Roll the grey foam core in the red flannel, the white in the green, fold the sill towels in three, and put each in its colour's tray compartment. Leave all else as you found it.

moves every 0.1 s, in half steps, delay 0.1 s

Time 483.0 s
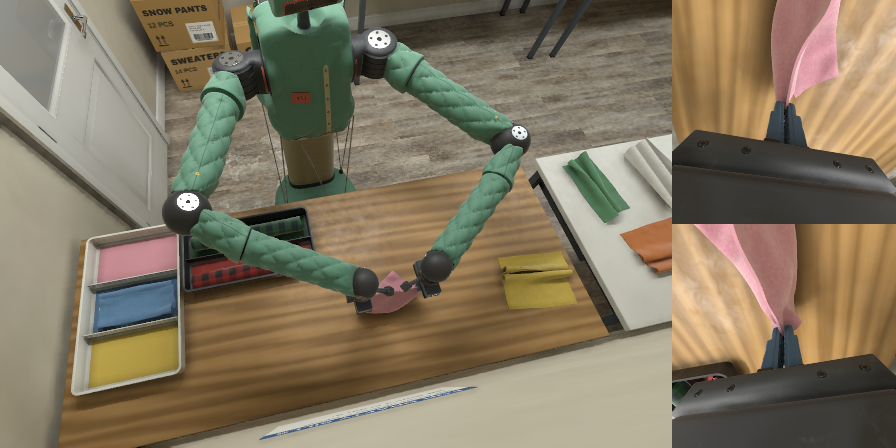C565 R515797316500600499522499402004e401697352 L567792327500600499477501597004e637727432

R487552548e503536496 L483550550
R485552549e501538497 L486546546
R487548543e505534497 L490538540
R486546537502500499500e505534497 L490534536
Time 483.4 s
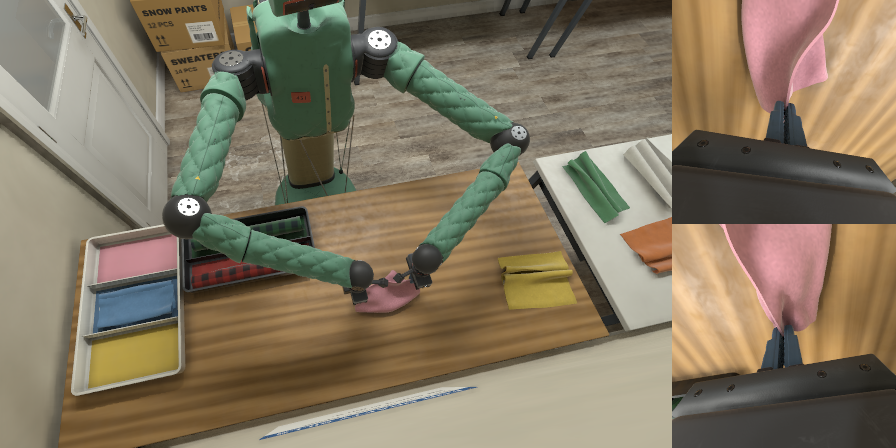C565 R513809326500600499522499402004e399703352 L564804337500600499477501597004e641733438

R490532527 L492520526
R494522520 L494512520
R497512512 L496504511
hold
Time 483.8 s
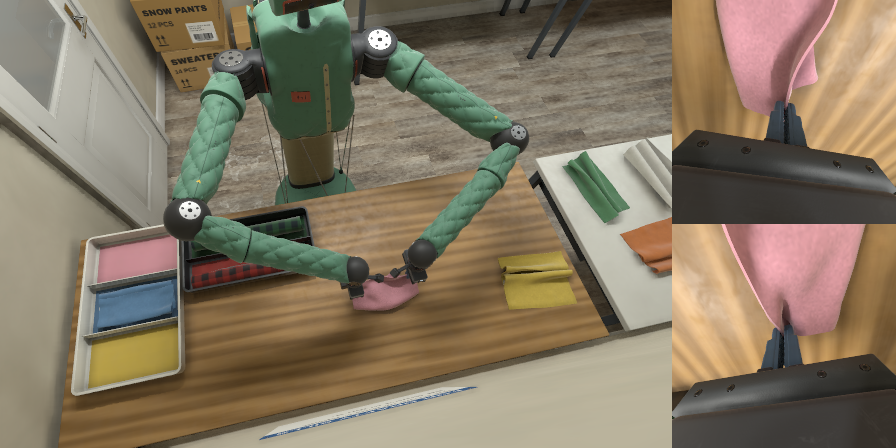C565 R512816331500600500522500403004e399705352 L563808342500600499477501597004e641734439

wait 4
L499496503
hold
R499498503
L498498501
hold
R498496501
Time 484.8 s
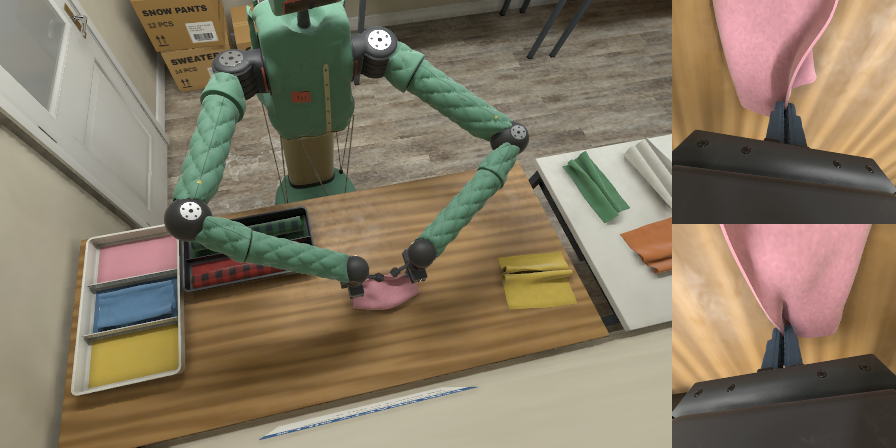C565 R512817332500600500522500403004e399706352 L563809342500600499477501597004e642734440

hold
R498496501500500500514
R498498501500500500511
hold
hold
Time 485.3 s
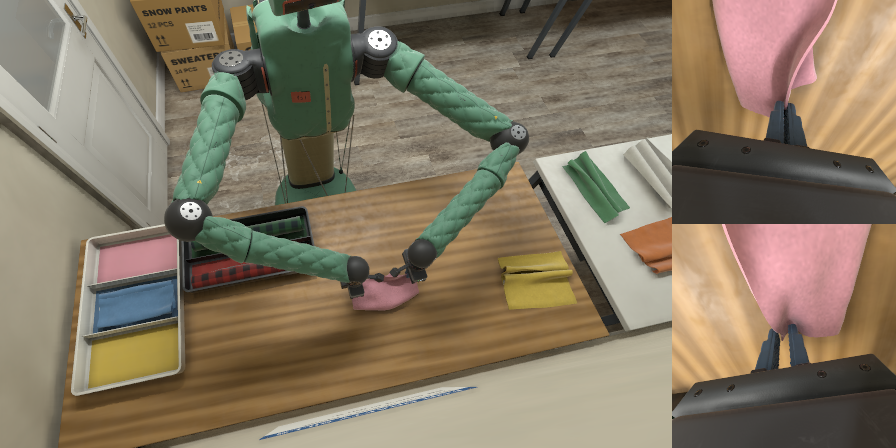C565 R512816331500600500522500403018e399706352 L563809342500600499477501597004e642734440

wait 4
R496496502500500500493
R496494502500500500493
R499494503500500500493
R499494503500500500495
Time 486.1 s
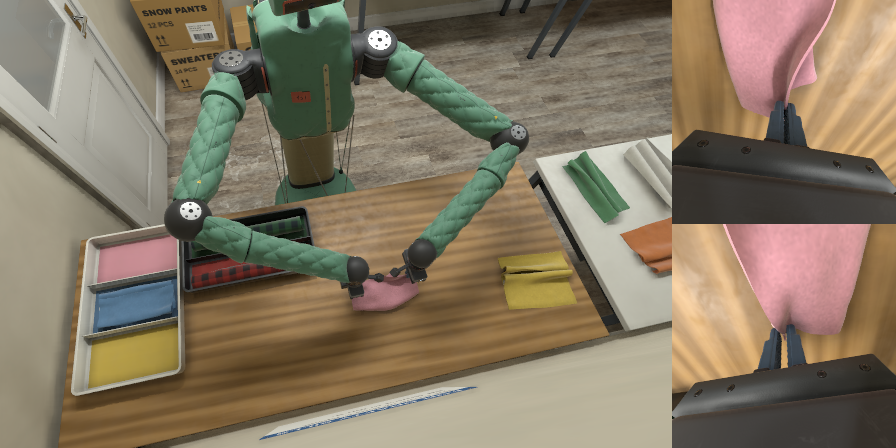C565 R512816332500600500522500403006e399706352 L563809342500600499477501597004e642734440

hold
hold
R498496501
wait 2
R498498501499500498490
